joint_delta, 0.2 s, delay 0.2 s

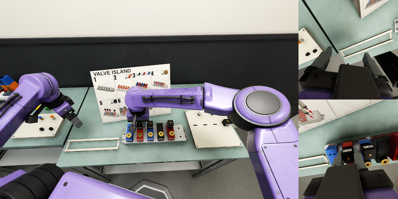R joints 109 -8 71 85 -44 -85 94, 393 137 84, 0 0 -100, 28 -96 0, 32. L joints 135 115 63 132 -34 -147 62, 312 437 148, 0 0 -100, -32 -95 0, 92. Torso joints 714. Base. Head 14 49. Camera 127 20 608, 64 16 -75, 25 -97 0

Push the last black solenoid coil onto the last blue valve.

R501499501497503497499506 L501501499500499500499500 B500500500
